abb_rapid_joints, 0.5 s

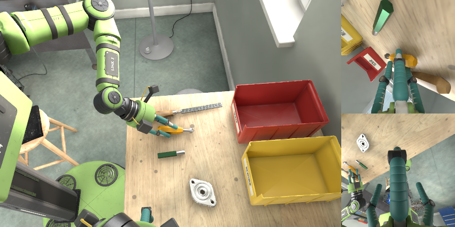R joints 98 52 -71 99 100 -114 51, 457 -257 265, 0 0 -100, 0 -100 0, 102. L joints 75 40 -107 125 18 -75 5, 496 101 24, 70 -8 -71, -70 9 -71, 31. Torso joints 780. Camera 513 -251 743, -1 49 -87, 100 -6 -5
T_ROB_R: MoveAbsJ [97.9,51.8,-70.9,99.4,99.7,-114.0,50.5], vmax, fine, tool0;
T_ROB_R: g_MoveTo 101.9;
T_ROB_L: MoveAbsJ [75.2,40.1,-106.9,124.8,18.3,-74.8,5.3], vmax, fine, tool0;
T_ROB_L: g_MoveTo 31.2;
Set_torso [780.3];

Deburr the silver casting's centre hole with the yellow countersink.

T_ROB_R: MoveAbsJ [97.9,51.9,-70.9,99.5,99.7,-114.0,50.6], vmax, fine, tool0;
T_ROB_L: MoveAbsJ [78.0,40.9,-103.6,127.3,24.3,-75.7,5.1], vmax, fine, tool0;
T_ROB_L: g_MoveTo 0.0;
